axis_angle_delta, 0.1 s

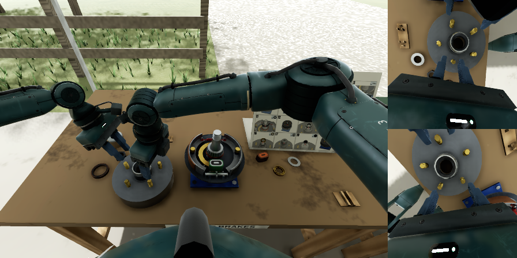R 402 116 916, 3 8 -100, 94 -33 0, 72. L 439 217 922, -9 -39 -92, -97 23 0, 28. Base. Head 0 44. Camera 111 1 1337, 72 0 -70, 0 -100 0

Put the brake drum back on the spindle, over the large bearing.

right position: -0.1 0.3 -0.3; rotation: 0.40 0.07 0.91 1.3
left position: -0.5 0.0 -0.5; rotation: -0.30 0.11 -0.95 4.1
base: 0.0 0.0 0.0
